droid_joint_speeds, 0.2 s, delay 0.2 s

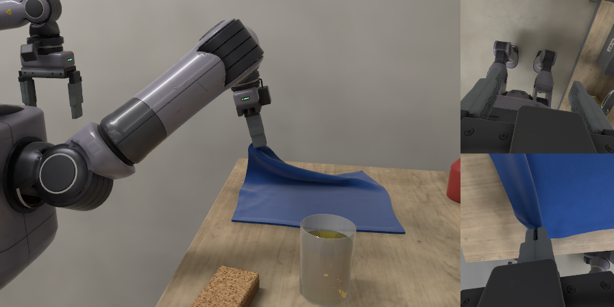R joints -29 133 24 84 -66 85 -81, 457 -471 111, 2 -25 -97, -100 -7 0, 3. L joints 128 -1 -88 79 -53 98 -97, 338 -51 187, 0 0 -100, 0 -100 0, 94. Torso joints 261. Camera -564 -612 426, 93 19 -32, 20 -98 0

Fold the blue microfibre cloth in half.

[0.58, -0.24, -0.37, 0.63, -0.12, 0.06, 0.88, 0.96, 0.00, 0.00, 0.00, 0.00, 0.00, 0.00, 0.00, 0.00, 0.000]
